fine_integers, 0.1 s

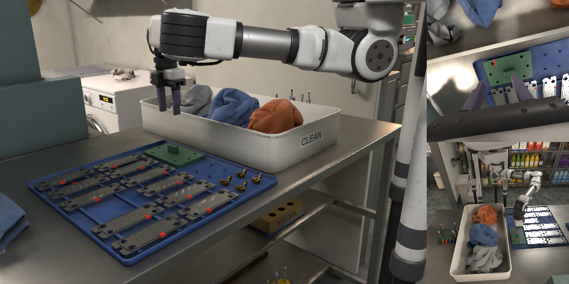R 759 -91 140, 0 0 -100, -93 37 0, 56. Base. Camera 205 821 403, 39 -86 -33, -91 -40 -3
75933,-9067,14002,17579,-26008,-33,5593,0,0,0

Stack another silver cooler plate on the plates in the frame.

79228,-3704,11888,17513,-26138,-76,5593,-11,-1,-1
